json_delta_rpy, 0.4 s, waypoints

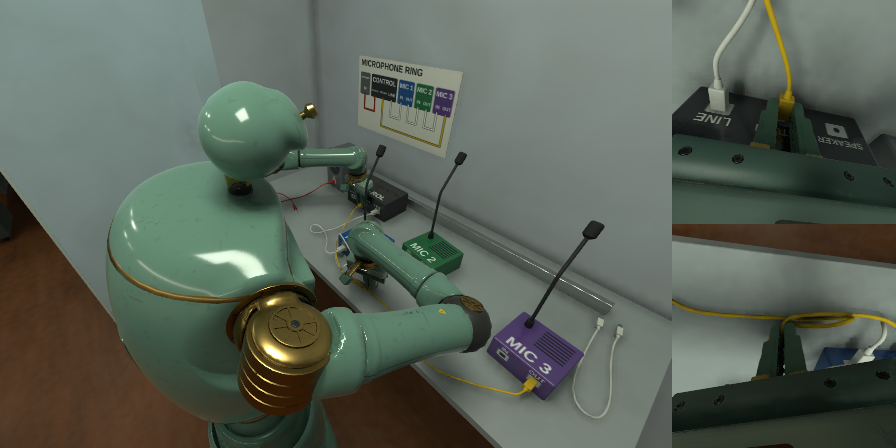R 382 62 834, 18 12 -98, -56 83 0, 4. L 550 439 845, 17 4 -98, -25 97 -1, 15. Base. Camera 62 -452 1507, 31 74 -60, 92 -40 -2

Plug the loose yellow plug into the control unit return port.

{"right": {"position": {"x": 1.4, "y": 0.3, "z": -0.8}, "rotation": {"roll": -0.1, "pitch": 0.1, "yaw": 0.0}, "grip": 0.04}, "left": {"position": {"x": 9.8, "y": 2.1, "z": -4.5}, "rotation": {"roll": 0.0, "pitch": -0.2, "yaw": -0.1}, "grip": 0.07}}
